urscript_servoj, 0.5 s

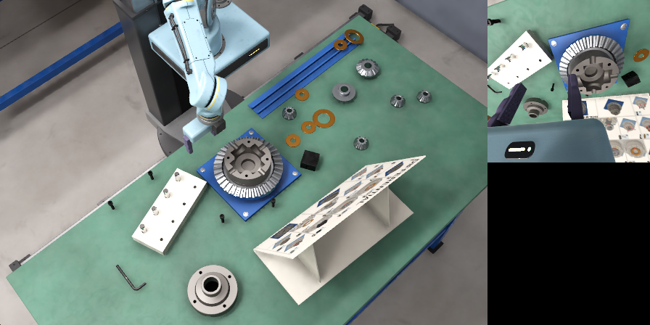R joints 50 27 24 93 -35 77 -43, 478 -276 187, -6 0 -100, 0 100 0, 72. Torso joints 487. Base. Camera 1175 -712 1453, -39 30 -87, 66 75 -4
servoj([0.8704, 0.4681, 0.4271, 1.6290, -0.6183, 1.3521, -0.7532])
rq_move(0)
set_torso([0.487])
set_base([0.000, 0.000, 0.0000])

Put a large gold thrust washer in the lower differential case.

servoj([0.8444, 0.4690, 0.4747, 1.5819, -0.5003, 1.1912, -0.6687])
